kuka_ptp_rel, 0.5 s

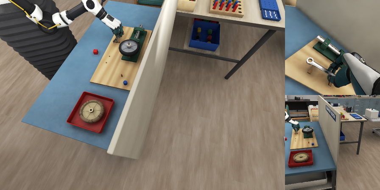R joints 15 -4 95 -25 -73 32, 520 -269 54, 5 -3 -100, 84 -53 6, 9, tips 15 32 124, 24 56 126, 6 57 125, -10 41 57, -22 41 51. Torso joints 360. Base. Camera 465 -1047 647, 12 44 -89, 96 -29 -2

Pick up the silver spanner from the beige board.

PTP_REL {A1 3.17, A2 5.67, A3 5.46, A4 7.80, A5 -7.49, A6 -5.19}
GRIP(0.0)
SET_ring({ring_x 0.4, ring_y 1.7, ring_z -0.7})
